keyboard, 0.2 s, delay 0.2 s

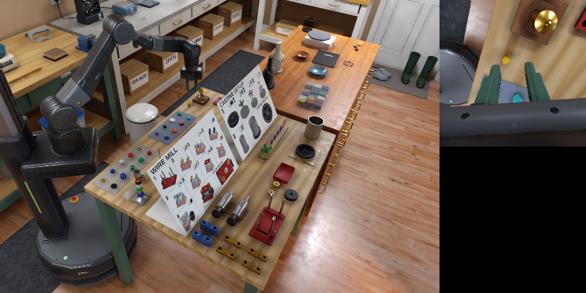R -102 956 1510, 0 100 1, 100 0 -6, 31. Base. Camera 1064, 3 67 74, 100 -5 0

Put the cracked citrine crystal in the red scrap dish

> a2 f17 s1
